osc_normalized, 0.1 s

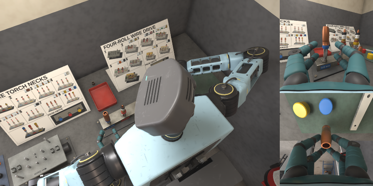R 272 -268 90, -26 0 -97, 0 -100 0, 22, tips 19 -19 131, 19 19 131, -19 6 131, -19 -6 131. L 290 150 120, 90 -38 22, -39 -92 0, 42, tips 19 29 131, 19 -30 132, -19 -29 131, -19 29 131. Base. Camera -88 165 1079, 45 -23 -86, -49 -87 -2

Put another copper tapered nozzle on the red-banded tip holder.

[0.026, 0.060, 0.097, 0.000, 0.000, 0.000, 0.88, 0.000, 0.007, -0.006, 0.000, -0.013, -0.006, 0.000, -0.012, -0.006, 0.000, 0.012, -0.006, 0.000, 0.000, 0.000, 0.000, 0.000, 0.000, 0.25, 0.000, 0.000, 0.000, 0.000, 0.000, 0.000, 0.000, 0.000, 0.000, 0.000, 0.000, 0.000, 0.000, 0.000, 0.000]
